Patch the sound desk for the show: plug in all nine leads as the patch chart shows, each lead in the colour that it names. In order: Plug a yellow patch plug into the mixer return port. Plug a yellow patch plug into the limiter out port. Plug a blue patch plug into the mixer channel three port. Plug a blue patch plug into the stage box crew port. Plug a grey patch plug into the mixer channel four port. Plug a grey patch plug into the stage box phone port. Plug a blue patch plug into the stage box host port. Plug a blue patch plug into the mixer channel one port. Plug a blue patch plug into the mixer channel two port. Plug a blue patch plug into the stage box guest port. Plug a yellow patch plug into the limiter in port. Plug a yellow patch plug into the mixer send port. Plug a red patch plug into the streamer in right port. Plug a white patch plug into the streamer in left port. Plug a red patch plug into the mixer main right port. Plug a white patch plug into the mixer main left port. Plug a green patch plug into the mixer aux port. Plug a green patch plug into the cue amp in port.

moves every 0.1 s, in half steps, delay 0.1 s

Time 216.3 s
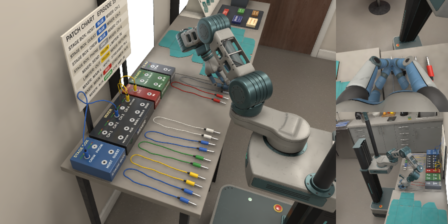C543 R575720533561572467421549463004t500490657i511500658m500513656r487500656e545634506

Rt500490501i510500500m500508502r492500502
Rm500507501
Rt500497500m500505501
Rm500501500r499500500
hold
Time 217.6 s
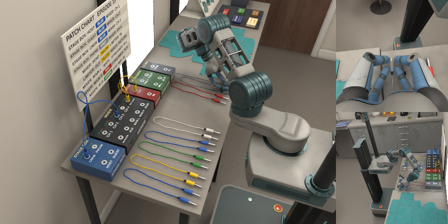C543 R575720532562572469422549460024t500479657i521500658m500522657r479500658e544633505

R503500499501494498500
R500502500
R500504500
R500504500
R500500500
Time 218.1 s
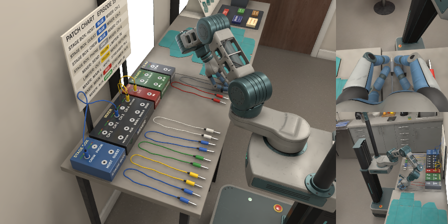C543 R576720532563572471424550457023t500479657i521500658m500521657r480500657e544632503

R500498500
hold
hold
hold
hold
R500502500
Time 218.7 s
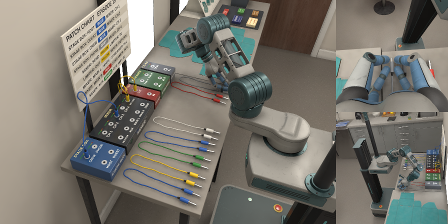C543 R576720532563572471424550457024t500478657i521500658m500521657r479500657e544632503

R500504500
R500506500
hold
Rm500502501r498500501
R502504501t500505500i495500500m500497501
Rr498500501
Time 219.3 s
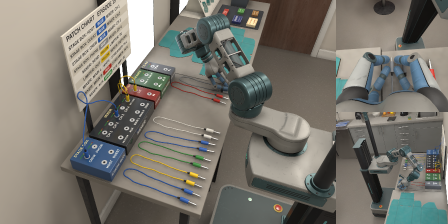C543 R576720532563572471424550457022t500478657i521500658m500519656r481500657e544633503

Rt500505500i495500500m500497501
Rt500505500i495500500m500496500
Rt500505500i495500500m500495500
Rt500505500i495500500m500495500
Rt500505500i495500500m500494500
